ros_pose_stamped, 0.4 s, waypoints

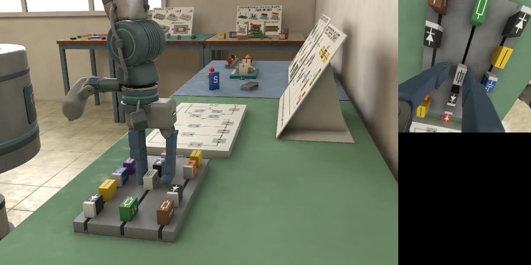R 363 -393 39, 0 -1 -100, -84 54 0, 32. Base. Camera 221 -1076 356, 33 89 -32, 94 -35 -2
pose: {position: {x: 0.3635, y: -0.3934, z: 0.0386}, orientation: {x: 0.480, y: -0.877, z: 0.002, w: 0.002}}
gripper: {position: 0.0323}
base: {forward: 0.0000, left: 0.0000, turn_left: 0.000}

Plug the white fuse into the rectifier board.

pose: {position: {x: 0.3636, y: -0.3932, z: 0.0383}, orientation: {x: 0.478, y: -0.879, z: 0.001, w: 0.004}}
gripper: {position: 0.0003}
